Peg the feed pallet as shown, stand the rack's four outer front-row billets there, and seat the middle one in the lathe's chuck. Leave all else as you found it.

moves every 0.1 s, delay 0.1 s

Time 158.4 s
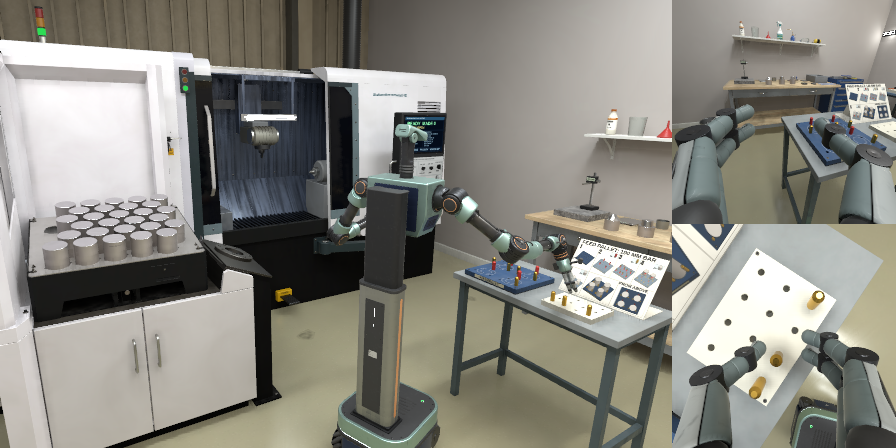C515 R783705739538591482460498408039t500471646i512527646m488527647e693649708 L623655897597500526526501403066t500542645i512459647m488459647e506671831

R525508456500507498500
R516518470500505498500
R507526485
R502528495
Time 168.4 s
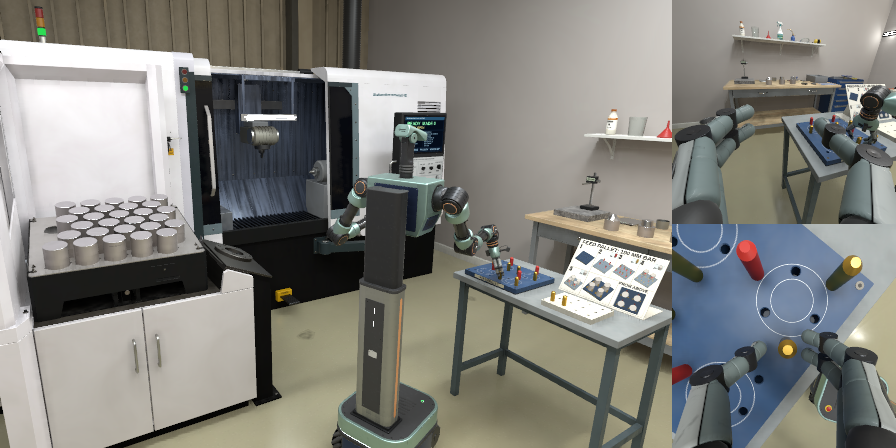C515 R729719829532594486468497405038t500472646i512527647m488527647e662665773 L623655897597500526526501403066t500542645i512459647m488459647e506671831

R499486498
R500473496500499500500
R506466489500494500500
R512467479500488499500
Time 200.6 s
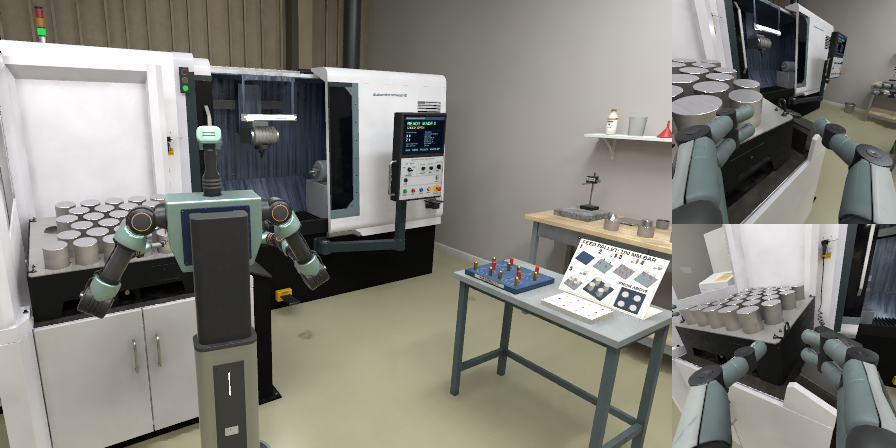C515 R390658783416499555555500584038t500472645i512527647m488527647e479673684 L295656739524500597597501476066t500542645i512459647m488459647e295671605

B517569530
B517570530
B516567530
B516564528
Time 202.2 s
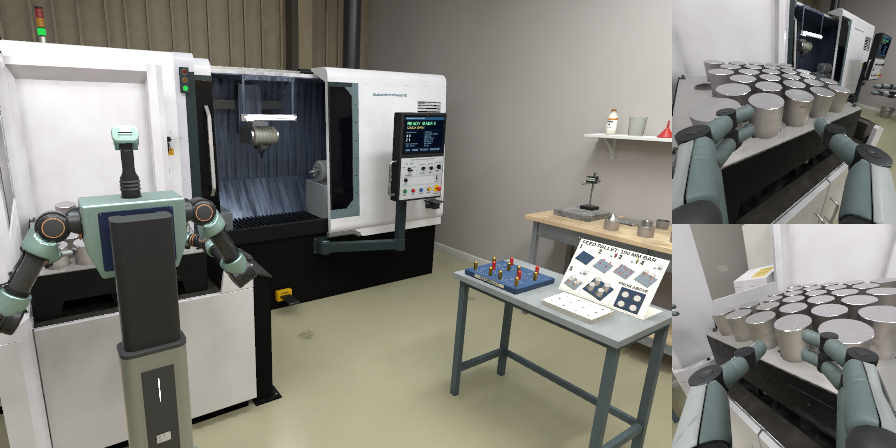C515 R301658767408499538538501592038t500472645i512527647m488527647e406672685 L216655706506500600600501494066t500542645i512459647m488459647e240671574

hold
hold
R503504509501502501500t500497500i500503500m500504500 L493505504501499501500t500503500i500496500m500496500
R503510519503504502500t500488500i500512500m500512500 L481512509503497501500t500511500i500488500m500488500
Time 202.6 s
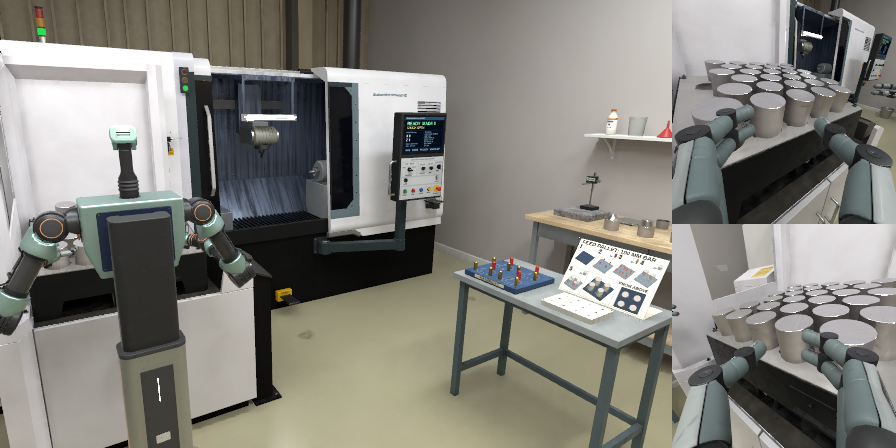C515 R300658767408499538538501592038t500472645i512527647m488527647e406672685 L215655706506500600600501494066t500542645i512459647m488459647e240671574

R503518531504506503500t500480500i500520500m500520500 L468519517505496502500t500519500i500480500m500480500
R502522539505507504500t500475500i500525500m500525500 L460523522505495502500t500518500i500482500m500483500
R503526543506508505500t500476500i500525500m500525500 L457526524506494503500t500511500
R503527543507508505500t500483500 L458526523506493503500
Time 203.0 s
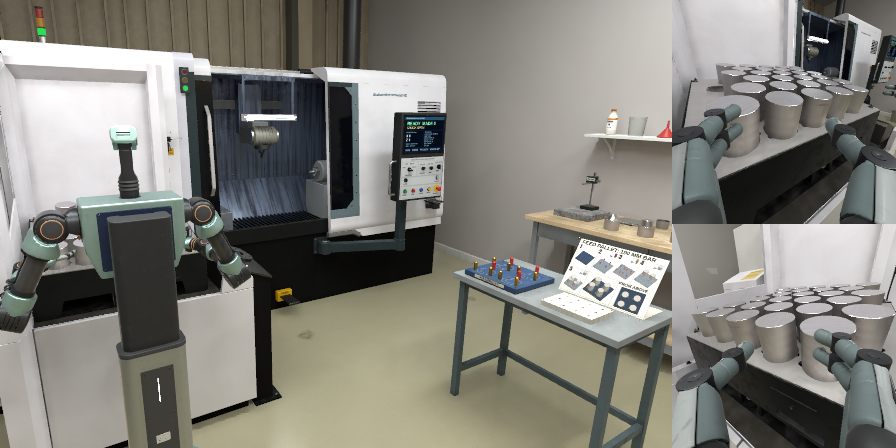C515 R302665778411494545545498589074t500454646i512545647m488545647e400674687 L204662712502494600600503499099t500559646i512442647m488442647e241674584

R499521540506507504500 L461524523505494503500m500498500
R491512535504506503500 L465519525504494502500
R483505528503504502500 L473512529503496502500
R477500521 L482505532502497501500
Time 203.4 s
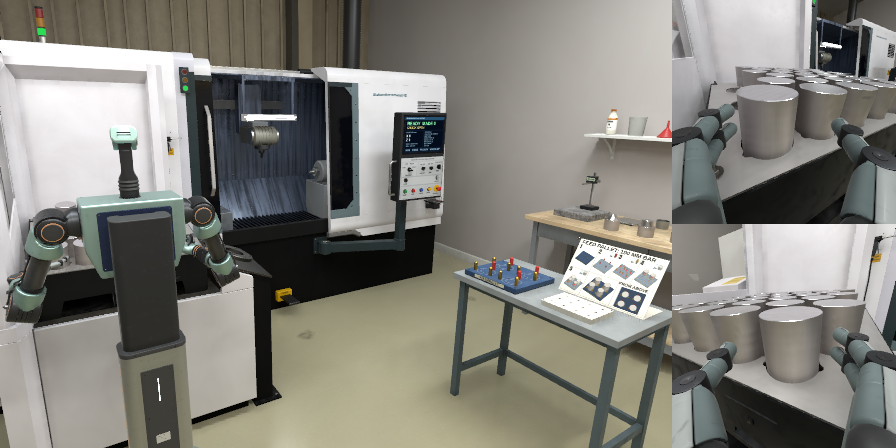C515 R301673794415485551552494585107t500437646i512561647m488561647e387675694 L189671721495487599600506506107t500563646i512438647m488438647e240675602

R478497515 L491499530
R482495511500501499500 L497496524
R486495508 L500495520
R487495507 L499495517
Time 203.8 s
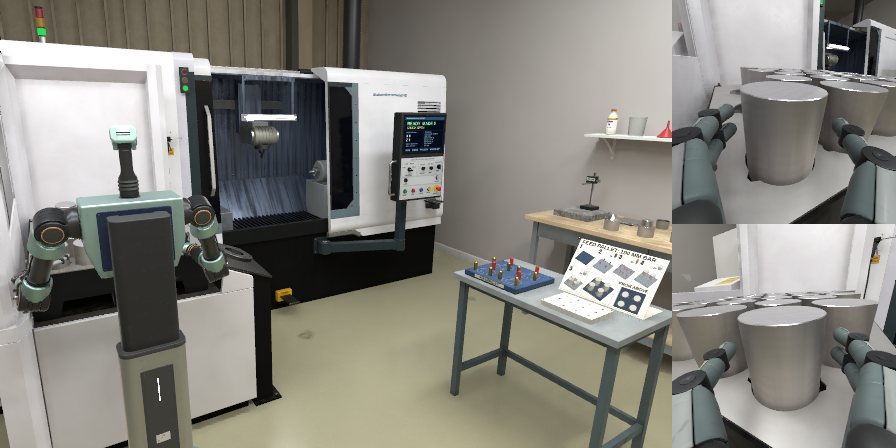C515 R292673803417483553555493583108t500437646i512562647m488561647e375673700 L182673735492484598599507510108t500563646i512438647m488438647e238672616

R487497507 L499496516
R488498506 L499497514
R493498503 L500498508
hold
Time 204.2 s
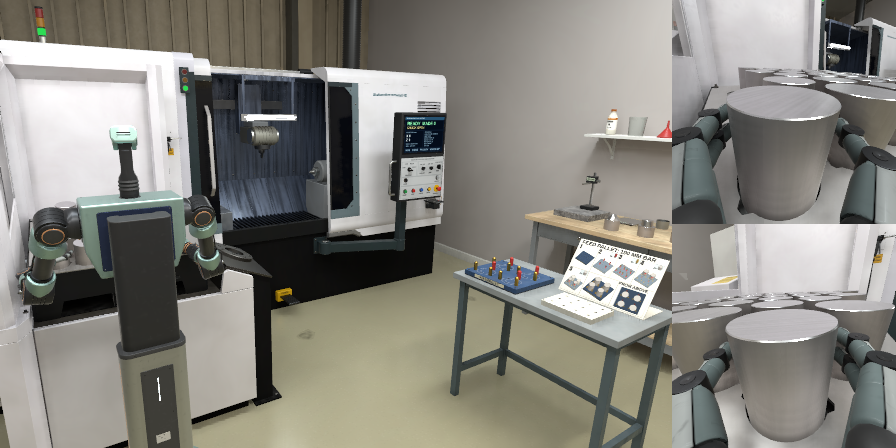C515 R286672806417483553555493583108t500437646i512562647m488561647e370671704 L181672742491484598599507510108t500563646i512438647m488438647e237669624

hold
hold
R501499499 L500499499
hold
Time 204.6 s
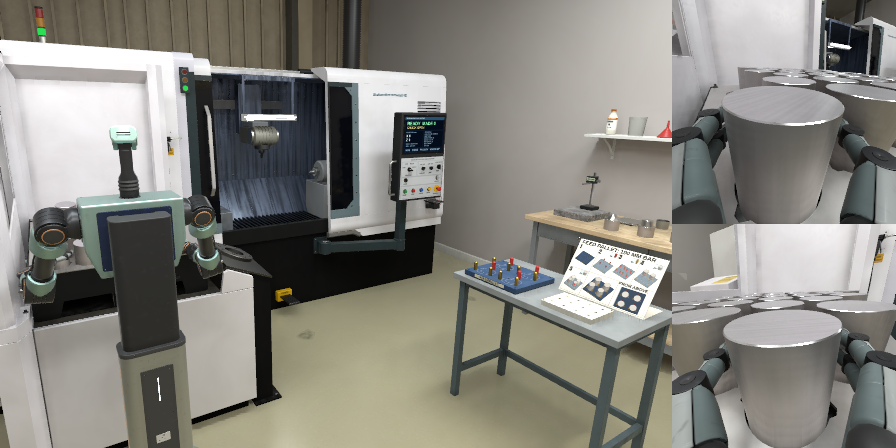C515 R286672807417484553555493583108t500437646i512562647m488561647e369671704 L181672743491484598599507510108t500563646i512438647m488438647e237669624

R499499501t500506500i500496500m500496500 L500499502t500494500i500504500m500504500
R496498502 L501499504
R494498502 L501498506i500504500m500504500
R494499502i500496500m500496500 L500498507i500504500m500504500
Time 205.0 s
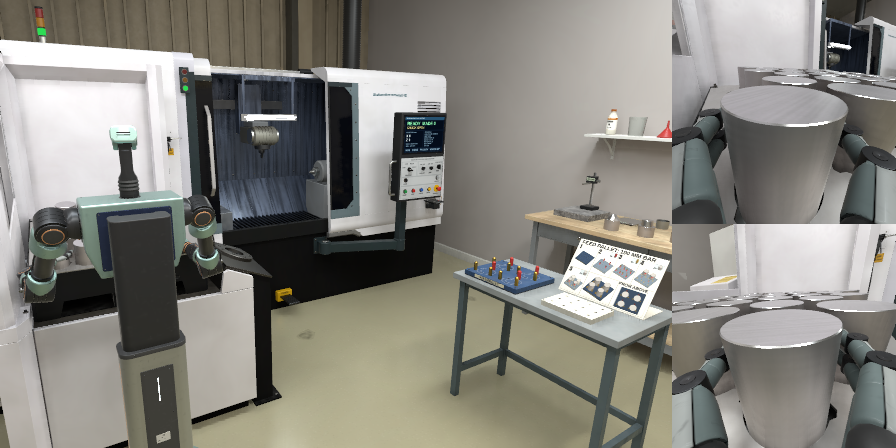C515 R285672807417484553555493583101t500441646i512559647m488559647e368671704 L181672744491485598599507510101t500559646i512440647m488440647e237668626

R494498503t500501500i500496500m500496500 L500498507i500504500m500505500
R494497503t500502500i500496500m500496500 L500498506t500499500i500504500
R495497502t500503500i500496500m500496500 L500499505t500498500i500505500m500505500
R496497502t500503500i500496500m500496500 L500498505t500498500i500505500m500505500
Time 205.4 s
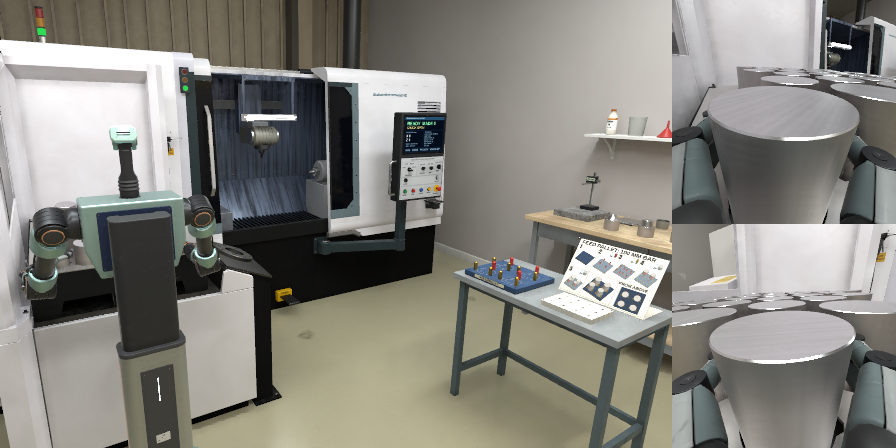C515 R282672809417484553555493583095t500443646i512555647m488555647e365669706 L180672747491485598599507510094t500557646i512445647m488445647e236666629

R497498502t500503500i500496500m500496500 L501498504t500497500i500505500m500505500
R498499502t500499500i500496500m500496500 L501497503t500502500i500505500m500505500
R498499502t500498500i500496500m500496500 L500497503t500501500i500501500m500501500
R497499502t500507500i500496500m500496500 L500497504t500486500i500510500m500510500
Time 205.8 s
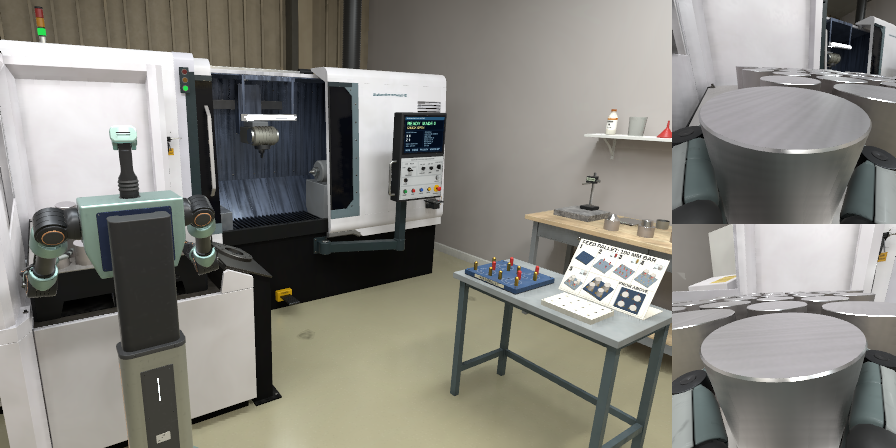C515 R280672810417484553555493583088t500445646i512551647m488551647e364668707 L180672749491485598599507510087t500554646i512450647m488450647e236665631

Rt500523499i500486500m500486500 L501497505t500470498i500520499m500521499
R497499501t500538495i500475498m500475498 Lt500459494i500529497m500529497
Rt500539494i500472497m500472497 Lt500463494
hold
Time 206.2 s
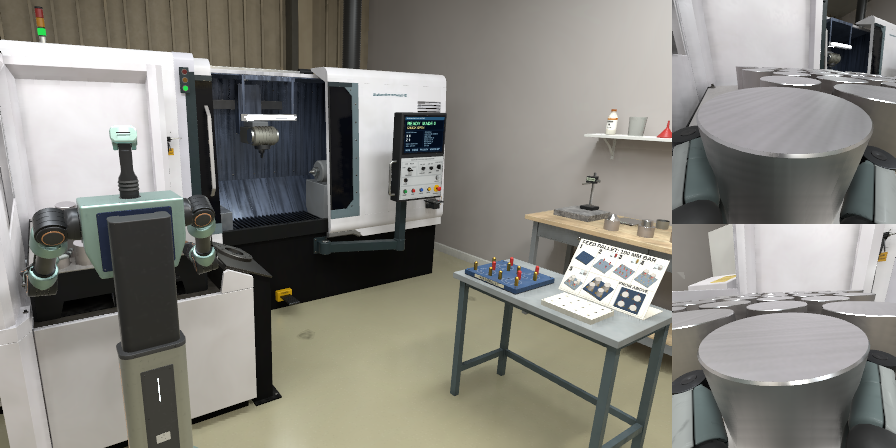C515 R280672810417484554555493583079t500450645i512546646m488546646e363668708 L180672749491485598599507510077t500550645i512455646m488455646e236665632

hold
R499497501t500535494m500475498 L500496502
R499495500 L500494501
R500492500 L501492501
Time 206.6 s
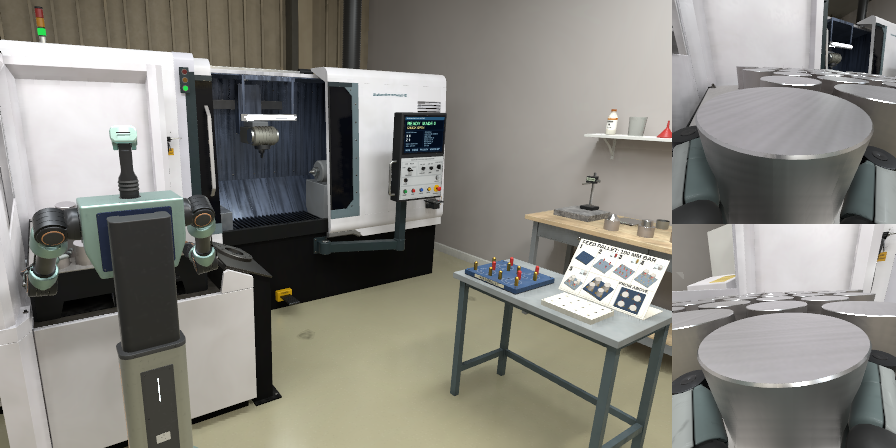C515 R280672810417484554555493583077t500450645i512545646m488545646e363668708 L180672749491485598599507510077t500550645i512455646m488455646e236665632

R500489499 L501489500
R500485499 L502485500
R501480498 L503479499
R501472496 L504471497
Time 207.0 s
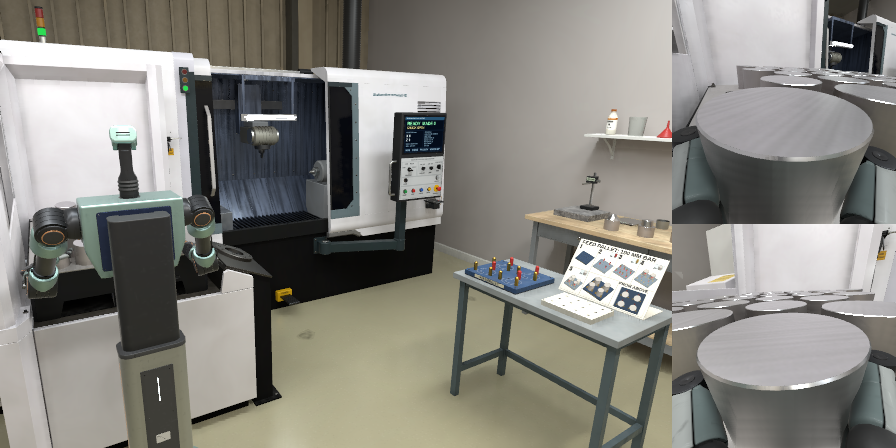C515 R280671810417484554556493583077t500450644i512545646m488545646e364669707 L180672749491485598599507510077t500550645i512456646m488455646e237666630

R502463492501499501500 L506462494
R507455485 L511455485
R512457477 L517452475
R519464469 L523464465
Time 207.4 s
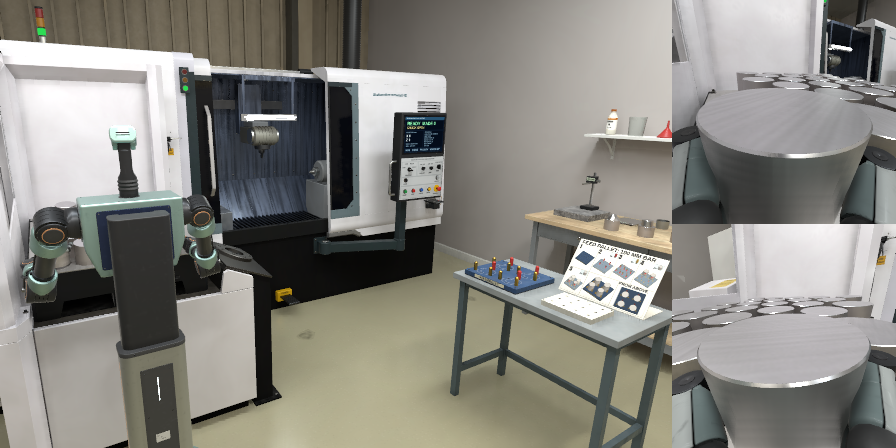C515 R281663809417484554555494583077t500450644i512545646m488544646e367671704 L182663747491484598599506510077t500550645i512455646m488456645e238669625

R524477461 L526479460
R528487458501500499500 L525490456499501502500
R529493458502499498500 L522492454499501503500
R532496459504498495500 L520495451497501506500
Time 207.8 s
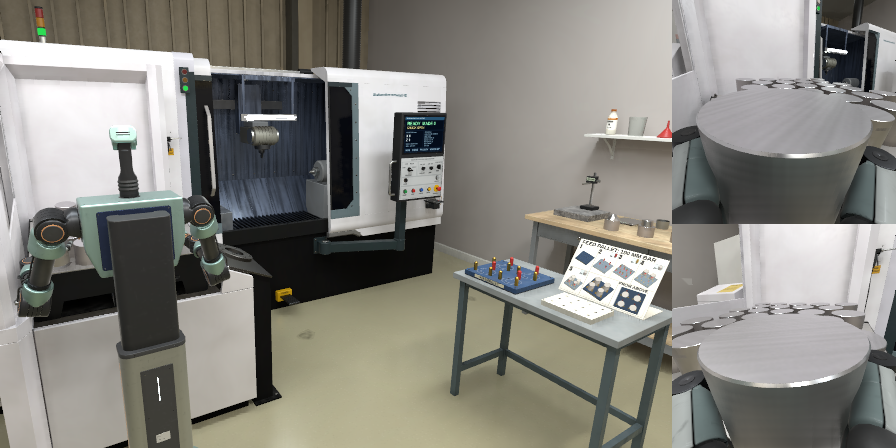C515 R290658794417483554555493583077t500450644i512545646m488544646e379676695 L191658732492485598599507510077t500550645i512456646m488456645e242675610

R536499460505497492500 L518498449495501509500
R542505463507496489500 L514503445493502512500
R545508467509495487500 L510507444492503514500
R542509474510495486500 L507508448492503515500
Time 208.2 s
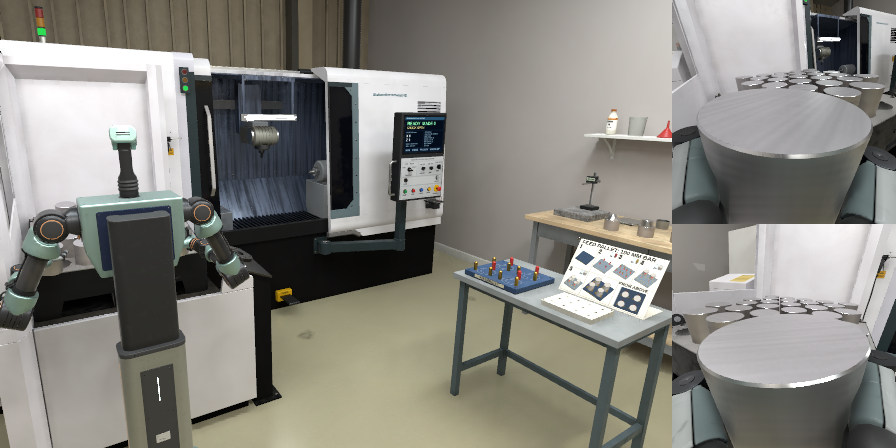C515 R305662780414489549551482584077t500450644i512544646m488544646e400675686 L197662711494491599598520507077t500550645i512456646m488456645e241674586

R536507478509495487500 L505506455493502513500
R528504484507496490500 L504503466494502510500
R521501488504497492500 L503500476495502507500
R513496492 L503496486497501505500
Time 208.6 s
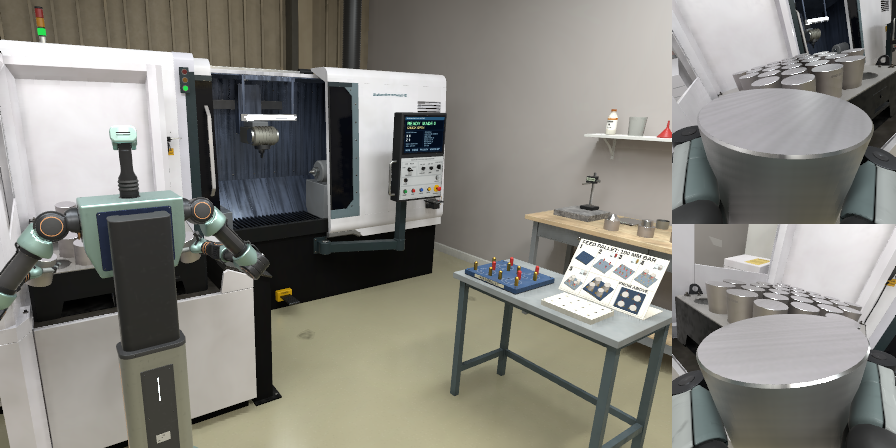C515 R317667773410496544542466584077t500450644i512544646m488544646e421664685 L198667696498498600594534503077t500551645i512456646m488456646e234664565

R507494494501499497500
hold
L502492494
hold
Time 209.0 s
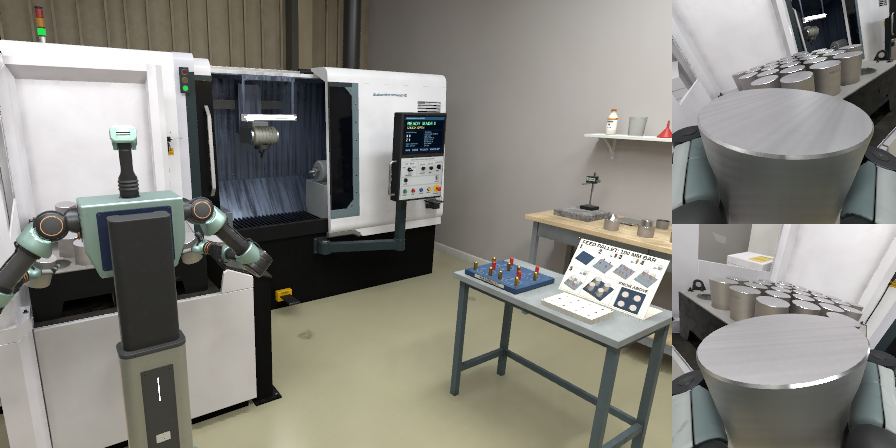C515 R318668772410498543541465584077t500450644i512544646m488544646e424661686 L198668695498498600593536502077t500551645i512456646m488457646e233661563

hold
B498495497
B495485493
B491474487
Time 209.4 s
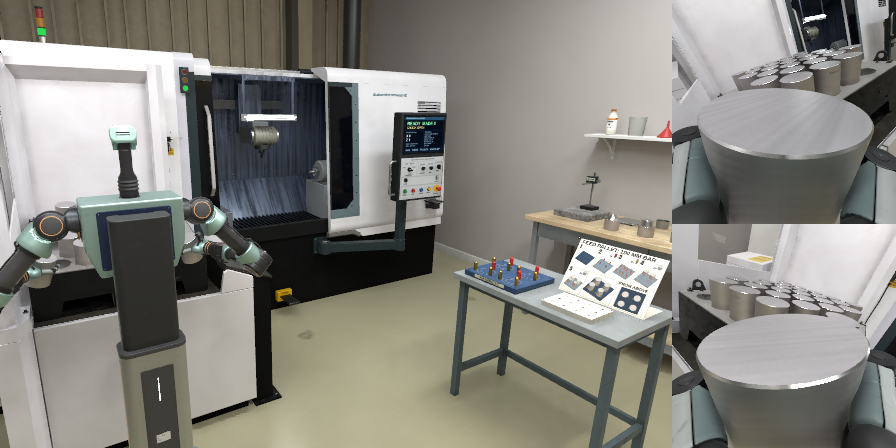C515 R319668772410498543541464584077t500450644i512544646m488544646e425661686 L199668696498498600593536502077t500551645i512456646m488457646e233661563

B488464482
B485454476
B482446472
B480441469
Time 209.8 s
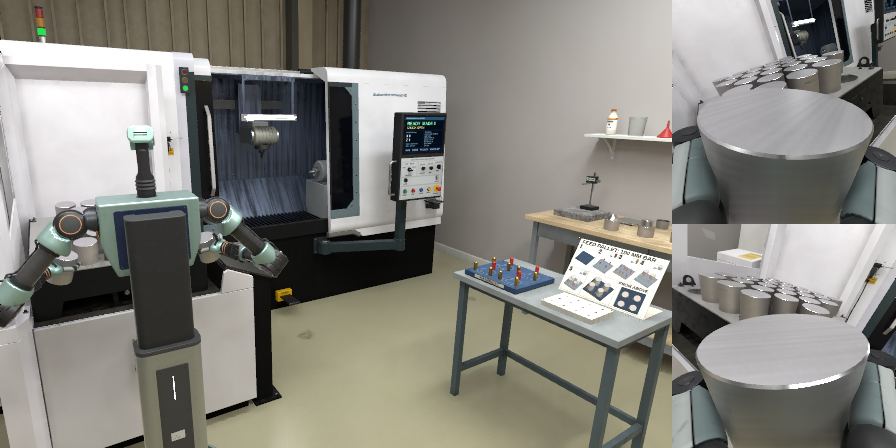C515 R339668776412497548545465582077t500449644i512544646m488543646e442661685 L216668705503498600593536498077t500551645i512456646m488457646e244661571

B478437468
B477434466
B477434466
B477434465
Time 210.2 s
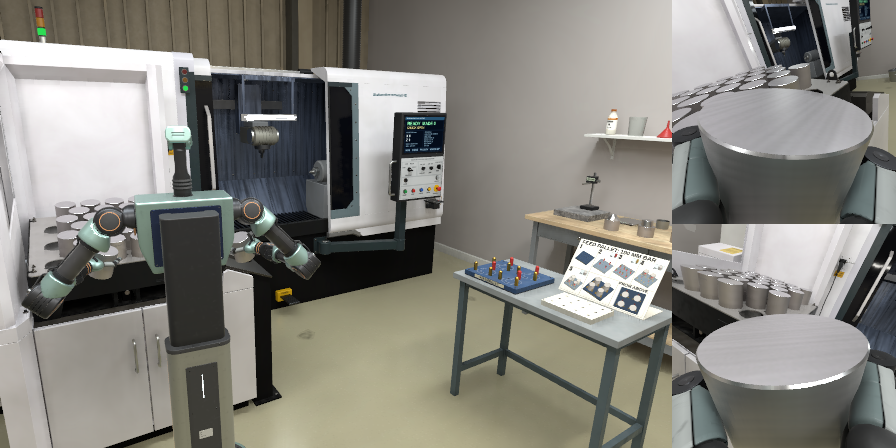C515 R387668781417498556553465577077t500449644i512544646m488543646e474661681 L256668724513498599592536488077t500551645i512456646m488457646e267661585

B478437468
B479441469
B482448473
B485456477
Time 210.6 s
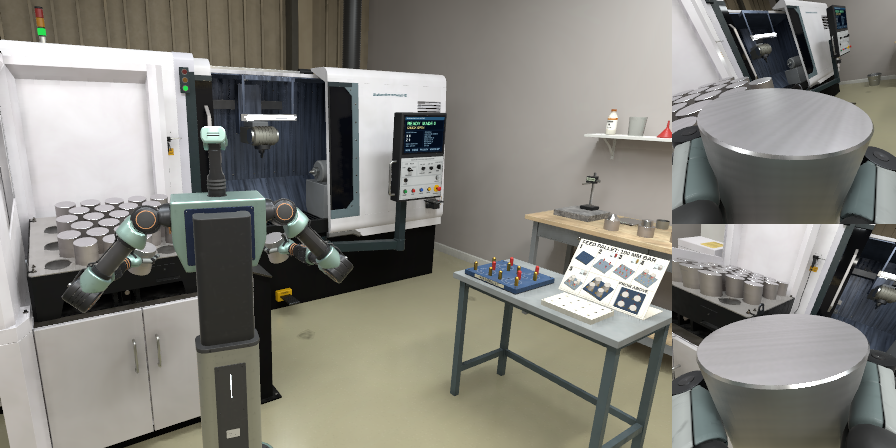C515 R428668782423497564560465572077t500449644i512544646m488543646e506661673 L293667736522498597591537480077t500551645i512456646m488457646e291661598

B488465482
B492475487
B496487493
B500495497
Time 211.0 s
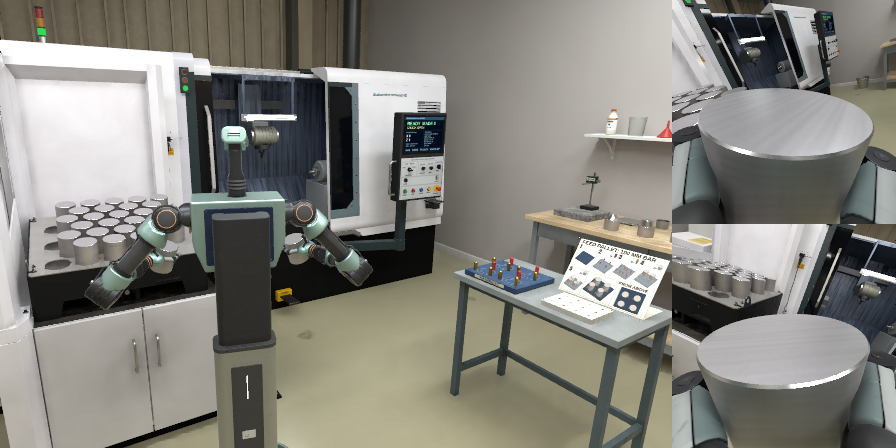C515 R450668780426497567564465569077t500449644i512544646m488543646e525661667 L313667741527498596590537476077t500551645i512457646m488457646e306661604

R498492495 B504494494
B510487488
B515479480
B519472474
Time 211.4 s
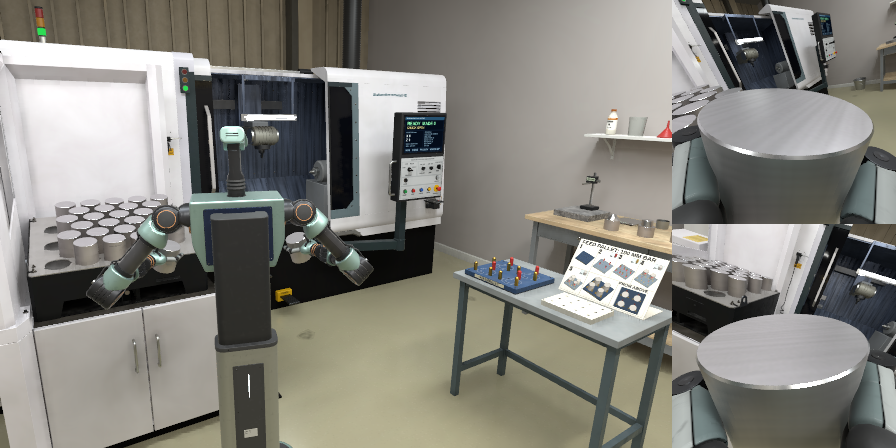C515 R453667782427498569565464567077t500449644i512544646m488543646e528661668 L315668746529498596590536474077t500551645i512456646m488457646e308661609

L509491498 B523465467
B527458461
B531452456
B534448452
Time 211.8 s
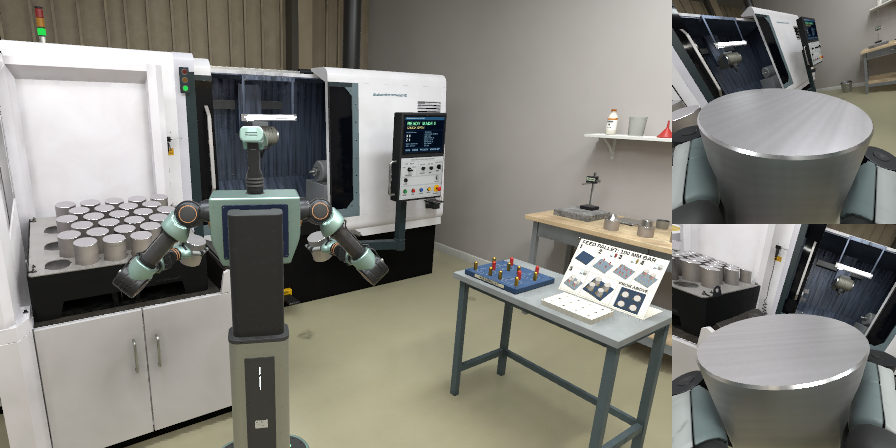C515 R483668792435497576572465560077t500449644i512544646m488543646e542661670 L342668770539498592586537465077t500551645i512456646m488457646e318661631

B535445449
B538441444
B539438442
B540437441
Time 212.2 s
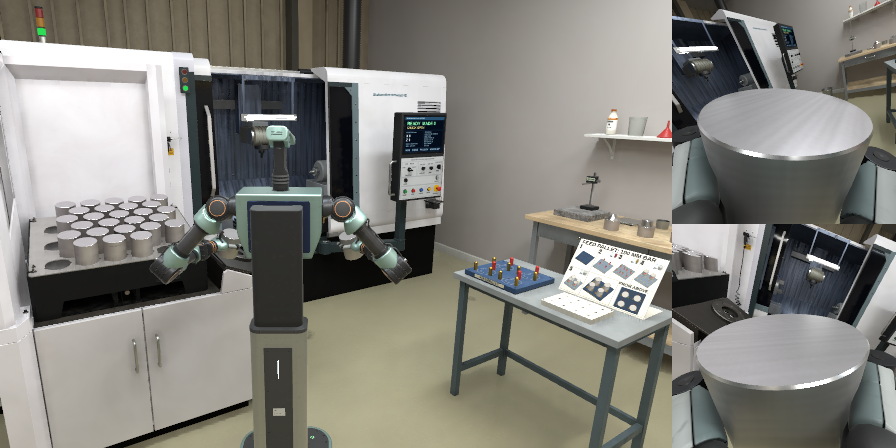C515 R525668801447498585580465549077t500449644i512544646m488543646e565661671 L382668800552498585580536452077t500551645i512456646m488457646e338661665

B540436441
B540437441
B539439443
B538441445
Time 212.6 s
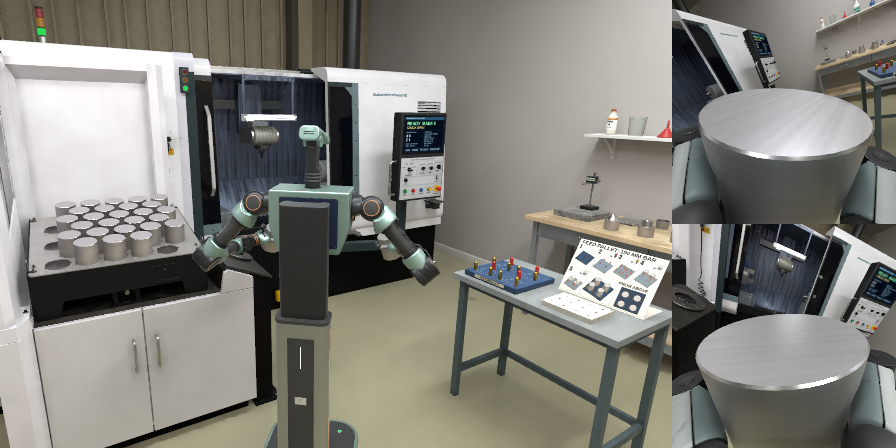C515 R574668803462498592587465535077t500449644i512544646m488543646e592661668 L433668826565498576571537439077t500551645i512456646m488457646e366661700

B536445449
B533449453
B530454457
B526460462
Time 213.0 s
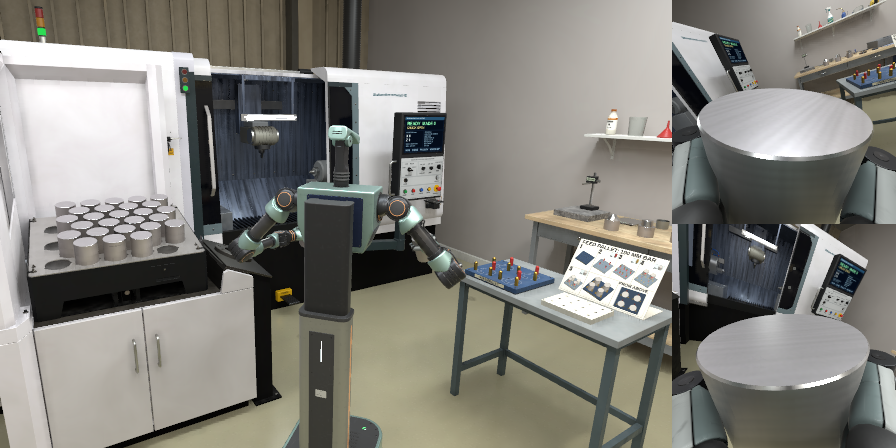C515 R617668798475498597591465522077t500449644i512544646m488543646e615661662 L481668842576498565561537430077t500551645i512456646m488457646e397661728

B523465467
B519472473
B514479480
B509487488
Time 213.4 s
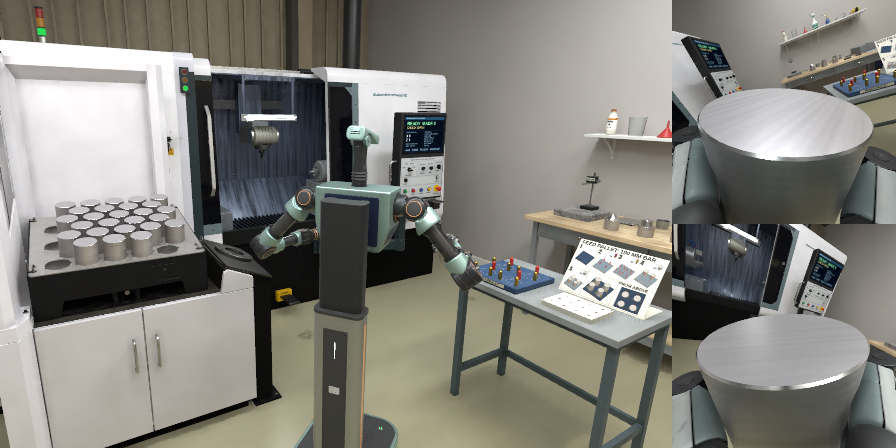C515 R642668792484497599593465514077t500449644i512544646m488543646e629661656 L511668847581498558555537425077t500551645i512457646m488457646e418661742

B504494495
B504499497
B509499494
B518497488
